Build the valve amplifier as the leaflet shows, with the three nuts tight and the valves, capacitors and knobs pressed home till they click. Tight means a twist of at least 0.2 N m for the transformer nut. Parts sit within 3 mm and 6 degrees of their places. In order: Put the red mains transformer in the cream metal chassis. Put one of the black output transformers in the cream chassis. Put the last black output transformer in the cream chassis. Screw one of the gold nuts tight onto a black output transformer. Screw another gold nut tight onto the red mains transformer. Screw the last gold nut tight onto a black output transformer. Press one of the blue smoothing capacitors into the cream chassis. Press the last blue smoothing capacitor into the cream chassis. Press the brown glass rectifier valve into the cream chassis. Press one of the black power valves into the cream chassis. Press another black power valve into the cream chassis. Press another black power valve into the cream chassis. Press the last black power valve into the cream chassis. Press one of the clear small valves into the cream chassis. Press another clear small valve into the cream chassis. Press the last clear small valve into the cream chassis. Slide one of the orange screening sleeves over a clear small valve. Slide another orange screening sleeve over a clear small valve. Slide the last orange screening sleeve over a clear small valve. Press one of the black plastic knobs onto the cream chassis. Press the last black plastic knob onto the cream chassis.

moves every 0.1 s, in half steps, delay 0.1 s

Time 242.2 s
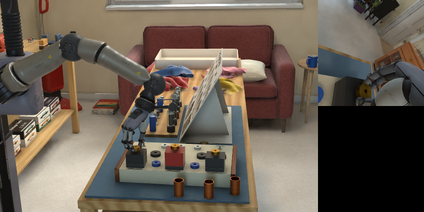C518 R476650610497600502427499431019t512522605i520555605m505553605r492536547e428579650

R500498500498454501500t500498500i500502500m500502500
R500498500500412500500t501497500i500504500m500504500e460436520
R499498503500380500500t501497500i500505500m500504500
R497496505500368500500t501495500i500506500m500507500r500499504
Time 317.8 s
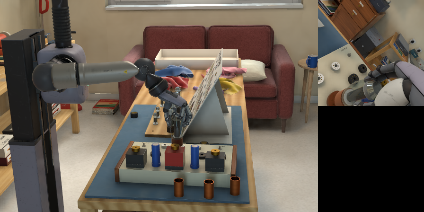C518 R511638621500600497599499488034t512514604i520562605m505561605r492536547e412595622

hold
Rt501517497
hold
Rt500518497
Rm501493498
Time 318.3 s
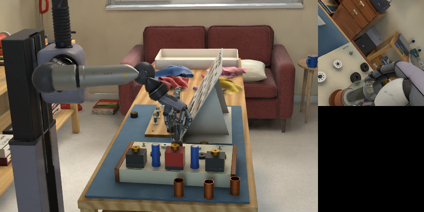C518 R511639621500600497599500488035t513514604i519562605m505561605r492536547e412596621

hold
hold
R503500503
R507502502
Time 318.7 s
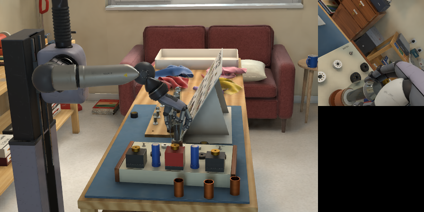C518 R511639621500600497599500488035t512514605i519562605m506561605r492536547e412596621

R505506503502500499500
R503506501
hold
hold
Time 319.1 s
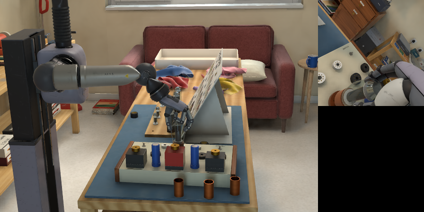C518 R512640621500600498599499488035t512514605i520562605m506561605r492536547e413595622

hold
R499504504
R499510504
R499514504
R499512503
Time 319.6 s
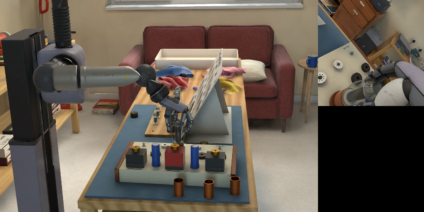C518 R512641621500600498599499488035t512514605i520562605m506561605r492536547e413596622

R499508503
Rt502519496i499490498m499492498
Rt502521495i499489498m499490497
Rt502524494i499488497m500489496
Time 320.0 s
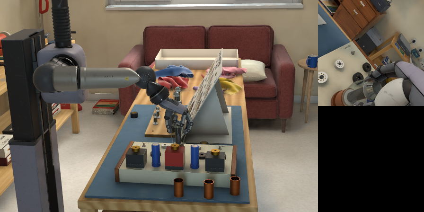C518 R512643622501600498599499488035t512514605i520562605m505561605r492536547e413596621

Rt502525493i499487497
R500506500t502526493m500488496
R500512500
R501518502
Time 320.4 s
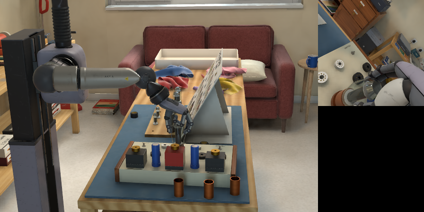C518 R512643622501600498599499488034t512515604i520561605m505561605r492536547e413596621

R501526502t502524494
R500528500t502523494i498488497m500489497
R502528499
Rm500490497
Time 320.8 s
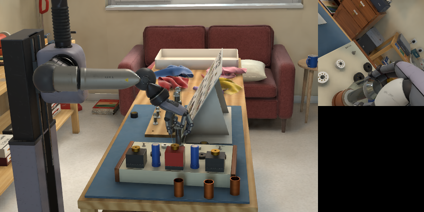C518 R512644622501600498599498488034t512514604i520561605m505561605r492536547e413596621

R500520500t503524494m500489497
Rt504527493i499487497m500488497
Rt504529492m500488496
R500518500t504528492
R500510500t504528493
R500502500
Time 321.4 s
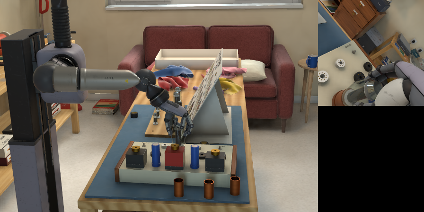C518 R512645622502600498599498488034t512514604i520561605m505561605r492536547e413596621

hold
R501502502t504526493
Rt503524494i498488497m500489497
Rt503523494m500490497
Rt503523495i498489498
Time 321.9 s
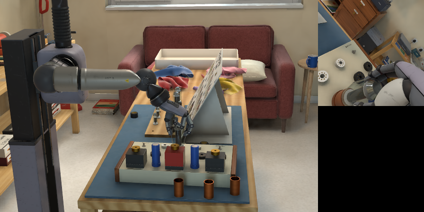C518 R512644621501600498599499488035t512513604i520562605m505561605r492536547e413596621

Rt502517497i499492498m500493498
Rt501506499i500497499m500497499
Rt500499500i500501500m500501500
Rt500498500i500502500m500502500
Rt500497500i500503500m500503500
Rt500497500i500504500m500504500
Rt501493500i500509500m500509500r500499504
Rt501495500r500498505
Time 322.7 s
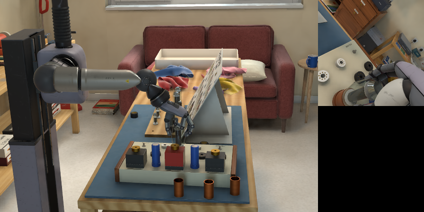C518 R512645622500600498599499488042t512510604i520565605m505565605r492536547e413596621

Rr500498506
Rt500499500r500499504
Rt500501500r500500503
Rt500501500r500500502
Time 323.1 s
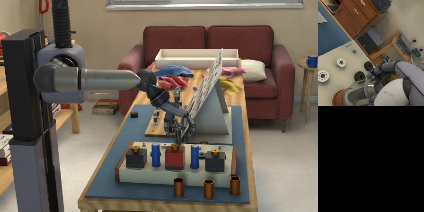C518 R512645622500600498599499488054t513505604i520572605m505572605r492534553e413596621

R499494503
R499472503
R499446504
R499422517e504482505
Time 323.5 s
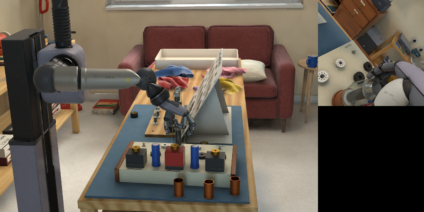C518 R512643621500600498599499488054t513506604i520572605m505572605r492534555e413596622

R498414539e504476507
R495432573e505472509
R493458604e505472509
R491482623e510470511
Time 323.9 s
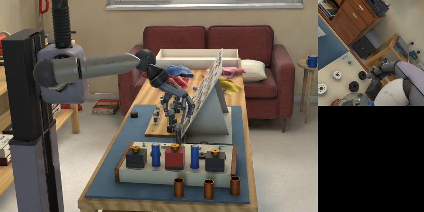C518 R512630629501600498599499488054t513506604i520573605m505572605r492534555e413592623

R489492630e515466514
R490496628499500503500e523458520
R490496628
R490498628
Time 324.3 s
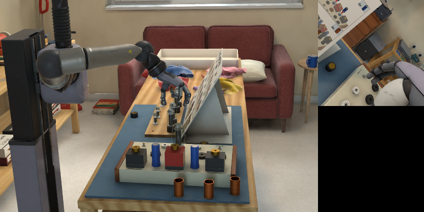C518 R510628651500600497599500488054t513506604i520573605m505572605r492534555e416586625

R489500630
R489500630
R489504630e548446549
R489508630e553450556
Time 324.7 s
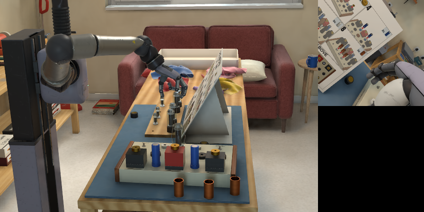C518 R508628673499600497599500488054t513506604i520573605m505572605r492534555e422576632

R490518626e557454561
R491538611500498500500e558464561
R494556589e558478552
R495568554
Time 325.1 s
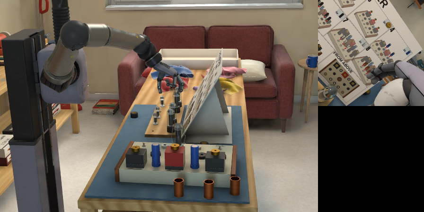C518 R507632694499600497599500488054t513506604i520573605m505572605r492534555e432567642

R498564526
R499544509
hold
hold
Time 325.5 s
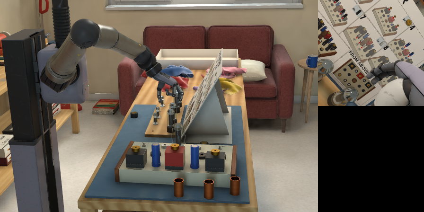C518 R506642698499600497599500489054t513506604i520573605m505572605r492534555e439567647

hold
hold
R503520503t500504500i499497500m500499500
R504540505t501516499i499492500m500493500r500500499
R504556505t500505500i500497500m500498500r500500501
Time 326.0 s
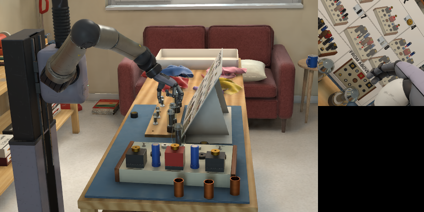C518 R506643698499600497599500489053t513507604i520572605m505572605r492534555e440567647

R501558504t501516498i499491500m500491499r500500499
R499558503t499494500i500501500m500501500r500500501
R498554501
R498542501t499491501
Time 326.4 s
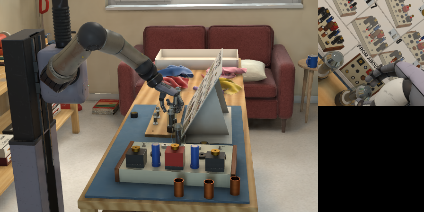C518 R507653699499600497599500489033t513519604i519564605m505565604r492534555e445570649

R500526500
hold
hold
hold
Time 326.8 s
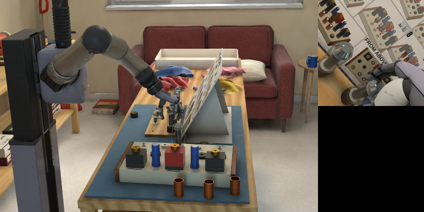C518 R507659699499600497599500489046t512510605i520568605m505569605r492534556e448572649

Rt500506500i500496500m500496501
Rt500514500i500488500m500489501
Ri500488500m500488500
Rt500502499i500499500m500499499
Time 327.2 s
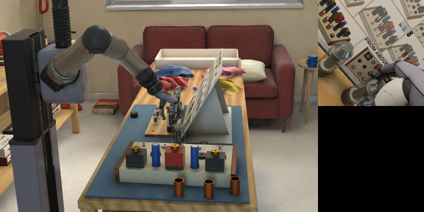C518 R507659699499600497599500489030t512519605i520560605m506562606r492534556e448573649

Rt501508498i500497499m500497498r500500499
Rt502516495i499493498m499493497r500500497
Rt502521493i499489497m499490497
R499492503t502518494r500500497e496502495
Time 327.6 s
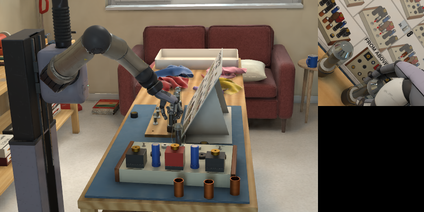C518 R507659698499600497599500489023t513523604i520559605m505559604r492534554e448573649

R499480503t501515496i499490498m500493498r500500498
R499460504t501511498i499492499m500494499r500500498
R499448504t501512497r500500498
R499456504r500500498
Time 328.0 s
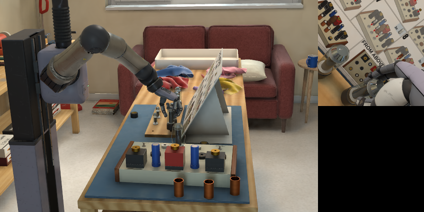C518 R507655699499600497599500489023t512522604i520559605m505558605r492534551e446572649

Ri499493498m500495498r500500498
hold
Rr500501498
hold
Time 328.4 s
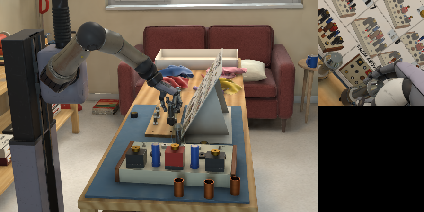C518 R507651699499600497599500489023t512522604i520559605m505558605r492534549e444570649

R502494499
R506470485
R514442466t500513496r500501499
R526426439
R536430418e450510453
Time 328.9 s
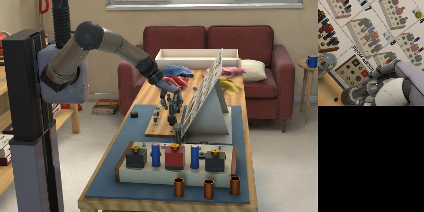C518 R508647696499600497599500489023t512522604i520559605m505558604r492535547e441569647

R543442403e458524451
R546454394t502515496i499492498m500494498r500501500
R551466388t502517495i499491498m500493498
R551476383t502519494i499490497m500492497
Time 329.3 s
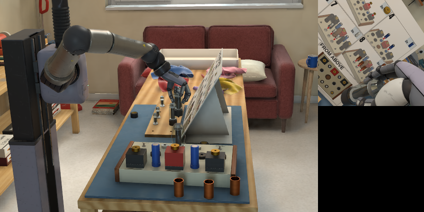C518 R515636681499600497599500489023t512523604i520558605m505558605r492536547e433571639

R553488381499502498500
R552494379t502520494i499489497m500490497
R551498382e508538480
R551496383
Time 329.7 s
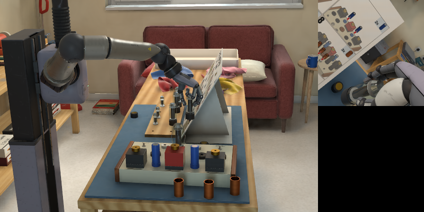C518 R524634660500600498599500488023t512523604i520558605m505558604r492536547e432576635

R551496383
R551496383
R553498383
R554500385
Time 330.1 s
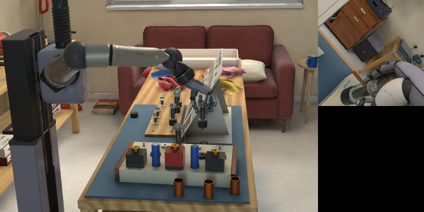C518 R533633639500600498599500488022t512523604i521558605m505558605r492536547e435582633

R550512392
R542524406
R528542438
R513552470499500498500
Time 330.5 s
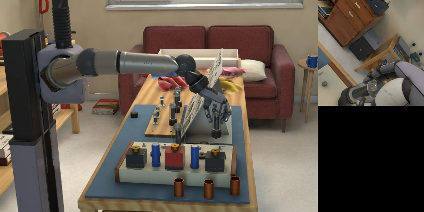C518 R542635620499600498599500488022t512523604i521558605m505558605r492536547e445589636

R502540493
Rt502514496i498492498m500494498
hold
Rt503514496
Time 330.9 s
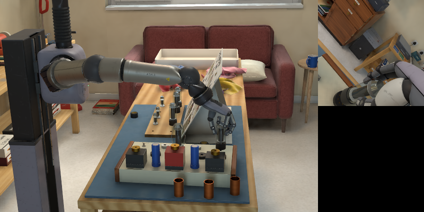C518 R544643616500600498599500488023t512523604i520558605m505558605r492536547e448594637

hold
R499498503
R501504502498500501500
R501508502496500501500
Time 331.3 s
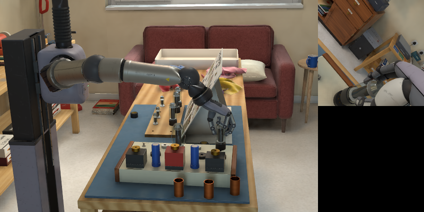C518 R544643616500600498599500488023t513523604i520558605m505558605r492536547e448594637

R501512502
R501512502496500501500
hold
Rt500514496
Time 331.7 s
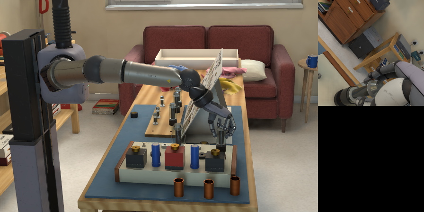C518 R544645616499600496599500488023t513523604i520558605m505558605r492536547e449594637

R499498503500500500500
hold
hold
R499500503
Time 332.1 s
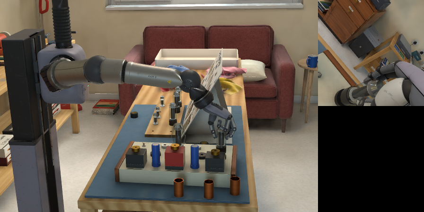C518 R545646616499600496599500488023t512523604i520558605m505558605r492536547e449594637

R497506503
R497510503
R497512503
R499510503
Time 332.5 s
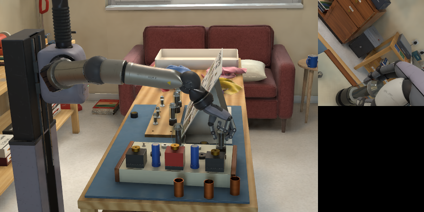C518 R544647616499600496599500488023t512523604i520558605m505558605r492536547e449595637

R498508501t501515496m500493498
R498506501t502517495i499490498m500492498
Rt502519494i499489498m500491497
Rt502520493i499489497
R498506501t503524491i498487496m500489496
R498512501t503528488i498485495m499487495
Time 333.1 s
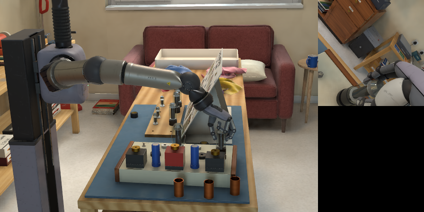C518 R544647616500600496599500488022t512523604i520558605m505558605r492536547e449595637

R498520501t503529488i498484495m499486495
R498526501
R498528501
Rt504528488
